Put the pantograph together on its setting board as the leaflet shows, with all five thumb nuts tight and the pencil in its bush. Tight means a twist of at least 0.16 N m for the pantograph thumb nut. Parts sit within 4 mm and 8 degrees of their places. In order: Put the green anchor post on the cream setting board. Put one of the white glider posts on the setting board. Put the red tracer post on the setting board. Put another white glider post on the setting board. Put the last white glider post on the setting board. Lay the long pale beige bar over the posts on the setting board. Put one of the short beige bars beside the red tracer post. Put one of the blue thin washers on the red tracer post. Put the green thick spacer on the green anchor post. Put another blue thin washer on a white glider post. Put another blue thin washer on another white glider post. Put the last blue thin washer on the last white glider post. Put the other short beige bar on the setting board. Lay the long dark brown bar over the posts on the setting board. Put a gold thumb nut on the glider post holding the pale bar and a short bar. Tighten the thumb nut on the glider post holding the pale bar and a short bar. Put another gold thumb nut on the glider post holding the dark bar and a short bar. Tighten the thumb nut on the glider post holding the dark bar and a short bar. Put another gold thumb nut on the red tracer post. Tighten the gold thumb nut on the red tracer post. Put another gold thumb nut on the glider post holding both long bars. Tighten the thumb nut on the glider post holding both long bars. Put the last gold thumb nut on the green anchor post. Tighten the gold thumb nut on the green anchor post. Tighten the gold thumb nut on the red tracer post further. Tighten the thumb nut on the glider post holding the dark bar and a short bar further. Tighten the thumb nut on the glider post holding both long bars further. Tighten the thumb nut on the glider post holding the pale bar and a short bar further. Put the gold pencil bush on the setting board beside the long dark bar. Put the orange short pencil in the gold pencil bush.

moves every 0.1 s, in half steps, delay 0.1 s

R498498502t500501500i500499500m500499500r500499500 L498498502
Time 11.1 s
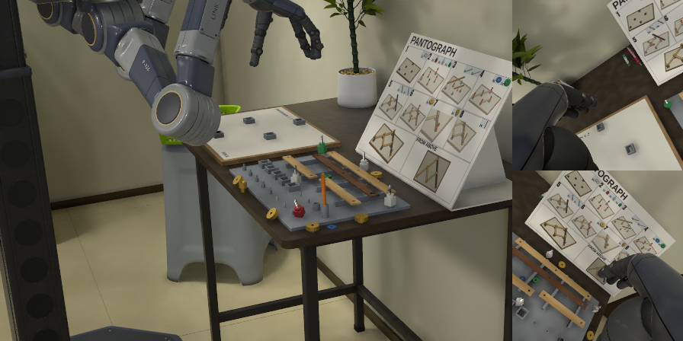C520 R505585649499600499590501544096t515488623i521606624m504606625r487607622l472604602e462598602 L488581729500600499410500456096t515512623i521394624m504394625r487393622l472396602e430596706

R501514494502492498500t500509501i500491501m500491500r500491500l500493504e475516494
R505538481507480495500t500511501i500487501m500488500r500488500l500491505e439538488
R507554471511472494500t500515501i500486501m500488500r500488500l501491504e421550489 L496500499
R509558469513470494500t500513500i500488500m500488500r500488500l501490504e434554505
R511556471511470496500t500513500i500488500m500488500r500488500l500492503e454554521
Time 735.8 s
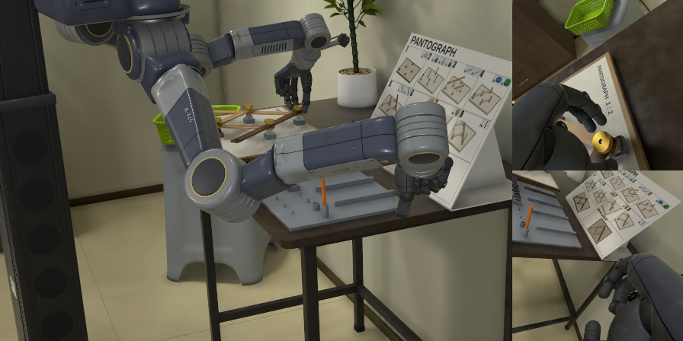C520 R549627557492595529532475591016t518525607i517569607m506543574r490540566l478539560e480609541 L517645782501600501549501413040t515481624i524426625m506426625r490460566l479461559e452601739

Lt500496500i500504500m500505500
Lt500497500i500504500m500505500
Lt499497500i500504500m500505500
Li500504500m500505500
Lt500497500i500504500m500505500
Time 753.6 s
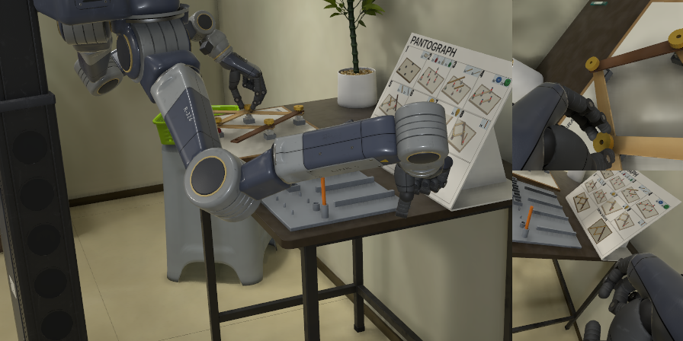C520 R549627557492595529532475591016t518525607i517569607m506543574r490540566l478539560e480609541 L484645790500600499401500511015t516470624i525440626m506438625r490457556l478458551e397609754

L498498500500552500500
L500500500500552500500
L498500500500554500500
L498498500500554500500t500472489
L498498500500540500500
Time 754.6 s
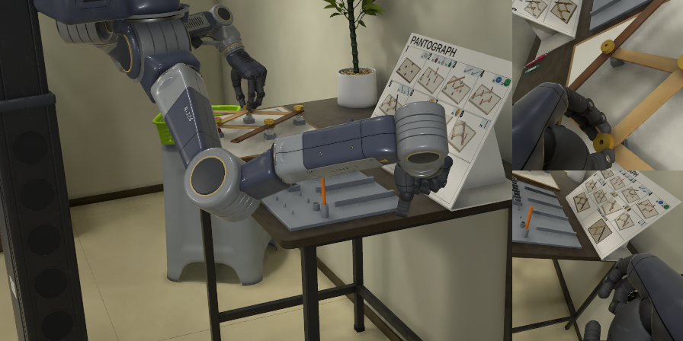C520 R549627557492595529532475591016t518525607i517569607m506543574r490540566l478539560e480609541 L483645789500600499429501570015t516470624i525440626m506439625r490457556l478458551e413597760

Lt500502500i500498500m500498500
Lt500502500i500497500m500497500
Lt500503500i500497500m500496500
Lt499508500i500490500m500491500r500502502l500501502
Li499490500r500501504l501502503
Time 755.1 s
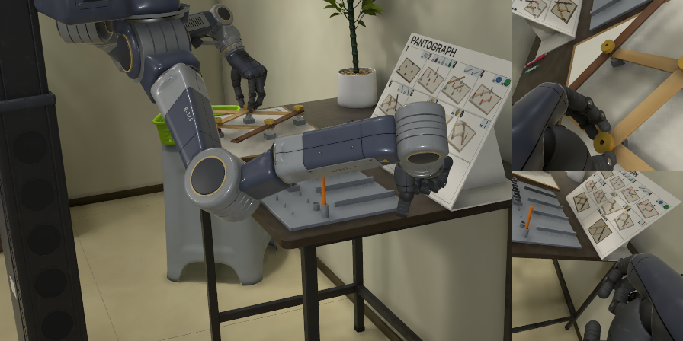C520 R549627557492595529532475591016t518525607i517569607m506543574r490540566l478539560e480609541 L483645789500600499429500570022t517473624i525436626m506435626r490457556l478458551e413597760

Lt499504500i499493499r501503505l501502506
Lr500501506l500500504
Lr500500504l500500503
L498500500502476500500r500500504l500500502e470512498
L498500500502436500500r500500502
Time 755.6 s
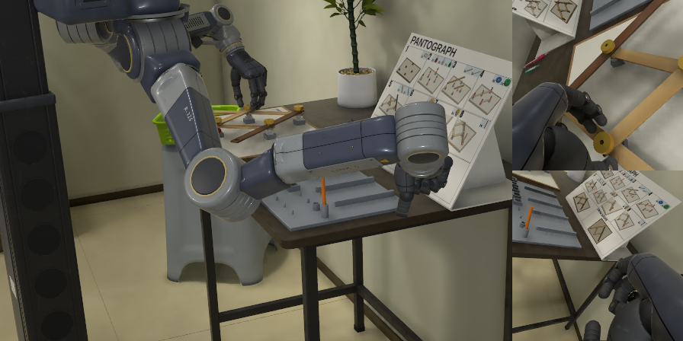C520 R549627557492595529532475591016t518525607i517569607m506543574r490540566l478539560e480609541 L483645789499600499429500570037t516479624i524427625m506427626r490460563l478460557e413597760

L496500499500408500500r500500502
L498498500500402498500i500501500l500500501e425552466
L500498498500402498500r500500501
L500500498498400500500
L498500498498400500500l501501501
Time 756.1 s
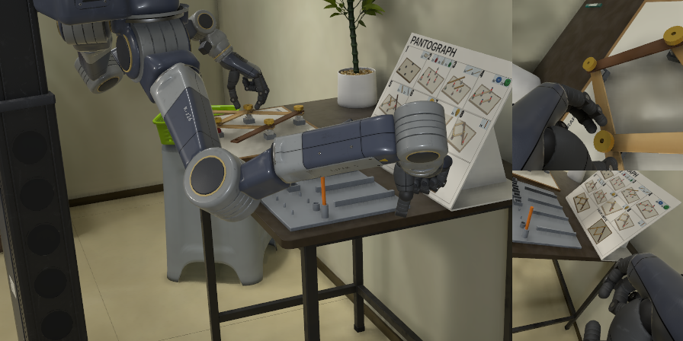C520 R549627557492595529532475591016t518525607i517569607m506543574r490540566l478539560e480609541 L484645790499600500400499501036t516479624i524428625m506427626r490460565l478460559e395609753

L498498498500402498500
L498498500502402498500
L500500500500400500500e538516495
L500500500500400502500
L498500500500400502500
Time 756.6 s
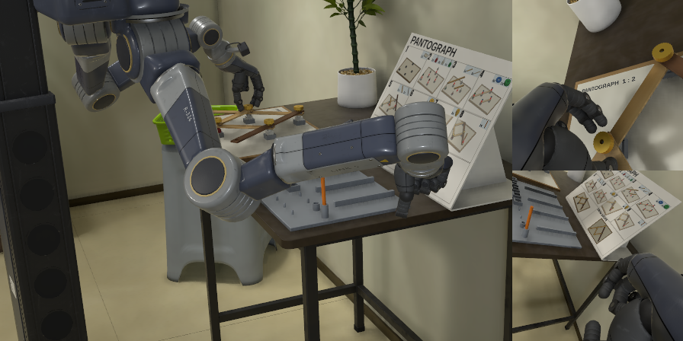C520 R549627557492595529532475591016t518525607i517569607m506543574r490540566l478539560e480609541 L485645791502600500440501420036t516479624i524428625m506427626r490460566l479461560e395617747

L498500502500400502500e580492509
L498502502500400502500
L498500500500426502500
L496500497500466502500
hold
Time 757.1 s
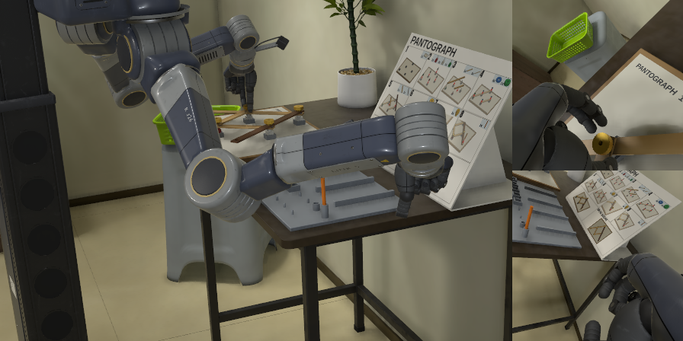C520 R549627557492595529532475591016t518525607i517569607m506543574r490540566l478539560e480609541 L485645792502600501516500401036t516479624i524428625m506427626r490460566l479461560e415616748

Lt499499500m500502499
Lt499495500i500504500m500506499
Lm500505500
Lt500495500i500504500m500504500
Lt500496500i500504500m500504500
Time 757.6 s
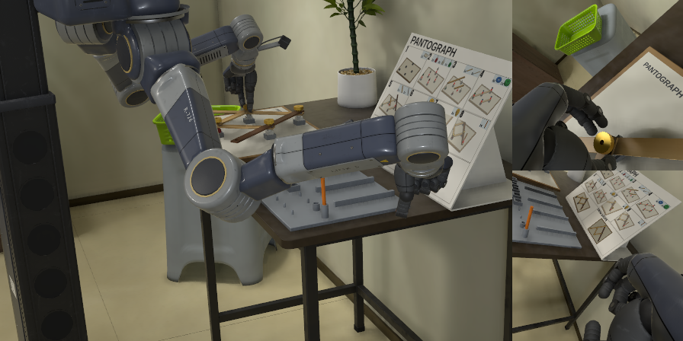C520 R549627557492595529532475591016t518525607i517569607m506543574r490540566l478539560e480609541 L484645792501600501524500403029t515475624i524431625m506432625r490460566l479461560e416616748

Lt500496500i500504500m500505500
Lt500496500i500504500
Lt500501500i500504500m500504500
Lt500501500i500504500m500499500
Li499505500m500499500
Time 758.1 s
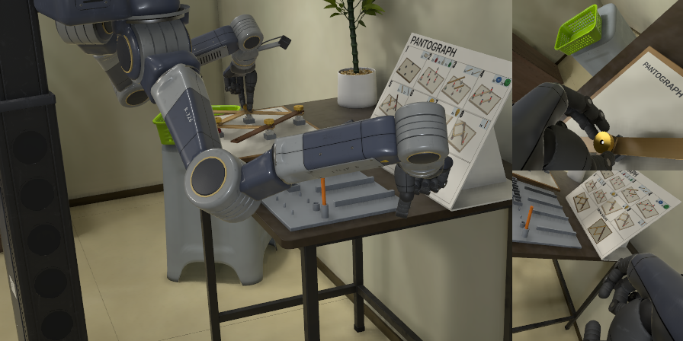C520 R549627557492595529532475591016t518525607i517569607m506543574r490540566l478539560e480609541 L484645792501600501524500403021t515473625i524437625m506437626r490460566l479461560e416616748

Lt501492498i499502499m500504498
Lt502481495i498507498m500509497r500500497l500500498
Li499507497l501500497
Lt502480494i499509497m499509497r500500497
L498498500500514500500i498510496m499510496r500500497l501499497
L498498500500534500500r500500497
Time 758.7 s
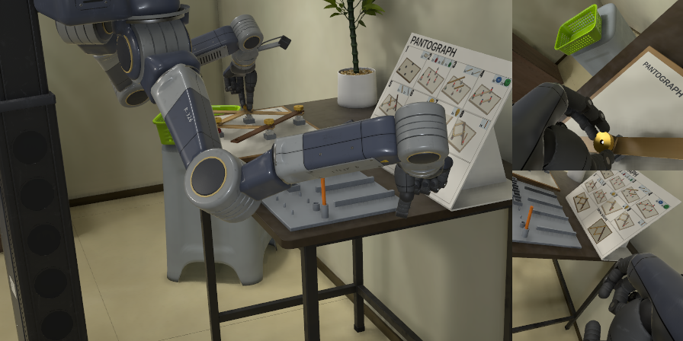C520 R549627557492595529532475591016t518525607i517569607m506543574r490540566l478539560e480609541 L484645792501600501524500403017t515470624i524438625m506438625r490460563l479461557e416616748

L498500502500548500500l500500498e457504502
L498498502500554500500m500508496r500500497l500500498
L498498500500554500500t499480493i499510497l500500498
L500500500500552498500
L500498500498552498500t498480493r500499498l500499498
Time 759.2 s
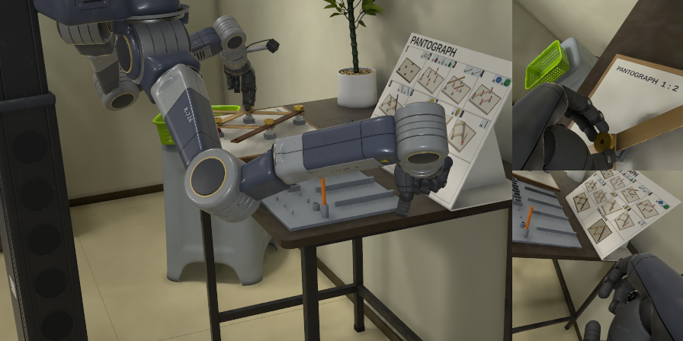C520 R549627557492595529532475591016t518525607i517569607m506543574r490540566l478539560e480609541 L484645792500600500482500402017t518470624i523438625m505439624r490460559l479460554e405618747

L500498500500554500500e461494501
L498498502500554500500t497480493m500509497
L498498502500554498500t497477491i498512496m500510496r499499499l500499499
L498498500500552498500t497474490i498513495m500511495
L498498500500552500500t497473489i498514495m501512494r499499499l500499499
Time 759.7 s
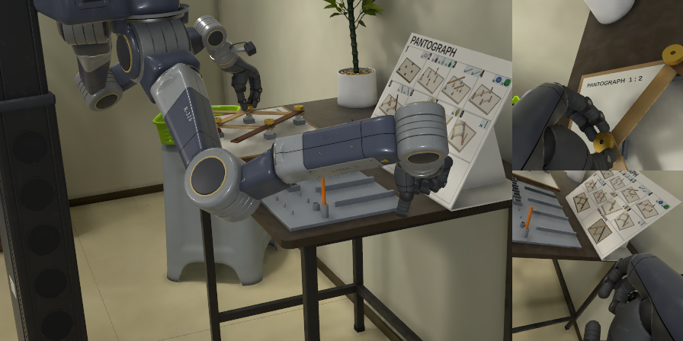C520 R549627557492595529532475591016t518525607i517569607m506543574r490540566l478539560e480609541 L485645791500600500441500419016t518470624i524438625m505439625r490459557l479459552e395617747

L498498502500544500500r500498499
L500498502500530500500i498513495e490486510
L498498500500522500500
L498498500500518498500
L498498500500518500500
